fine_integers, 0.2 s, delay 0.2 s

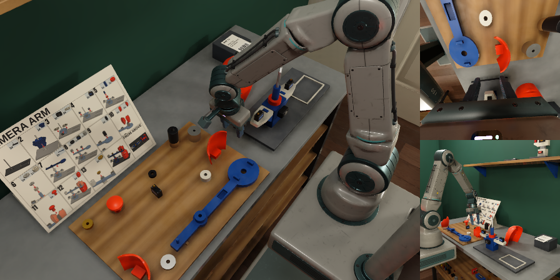R 428 36 144, 0 -23 -97, 100 -6 1, 44. Base. Camera 50 613 946, 39 -49 -78, -78 -63 0
42767,3645,14448,21551,20339,-2412,4383,0,0,0

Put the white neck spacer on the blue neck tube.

43521,13342,11471,22987,20995,-451,4383,-7,-3,-1
